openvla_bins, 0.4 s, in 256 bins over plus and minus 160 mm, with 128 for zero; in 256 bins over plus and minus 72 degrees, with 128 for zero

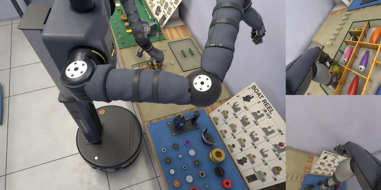R 349 -214 710, -3 53 85, 100 1 2, 96, tips 15 -12 123, 21 106 124, 4 106 125, -13 107 122, -28 104 102. L 86 -181 1236, 0 53 85, -97 -21 13, 11, tips 15 -27 125, 15 -63 125, 7 -44 67, -10 -41 59, -21 -41 54. Base. Camera 1764, 3 -53 -85

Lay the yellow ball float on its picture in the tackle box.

128 128 128 128 128 128 255 128 128 128 128 128 128 128 128 128 128 128 128 128 128 128 128 129 131 128 128 128 0 127 132 129 127 125 129 128 128 128 128 128 128 128 128 128 128 128 128
